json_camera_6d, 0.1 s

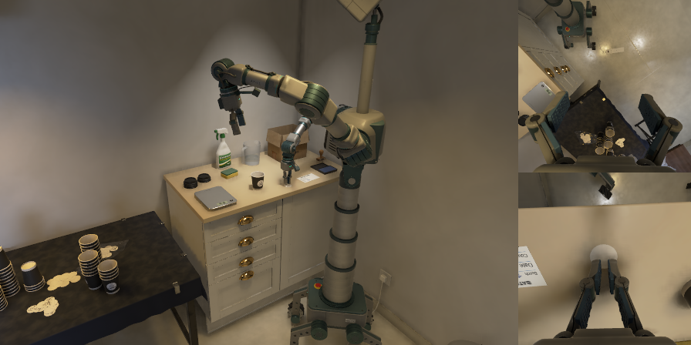R 166 55 2111, 0 91 42, -84 22 -49, 10. L -69 -155 1288, 24 89 38, -14 42 -90, 96. Base. Camera 959, 0 -91 -42
{"right": {"position": [0.166, 0.055, 2.111], "rotation": [0.538, 0.352, -0.766, -0.843, 0.223, -0.490], "gripper": 0.010}, "left": {"position": [-0.069, -0.155, 1.288], "rotation": [0.961, -0.163, -0.223, -0.137, 0.418, -0.898], "gripper": 0.096}, "base": [0.000, 0.000, 0.000]}

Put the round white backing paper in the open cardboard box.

{"right": {"position": [0.165, 0.057, 2.115], "rotation": [0.537, 0.354, -0.766, -0.843, 0.222, -0.489], "gripper": 0.010}, "left": {"position": [-0.068, -0.155, 1.288], "rotation": [0.961, -0.163, -0.223, -0.137, 0.419, -0.897], "gripper": 0.096}, "base": [0.000, 0.000, 0.000]}
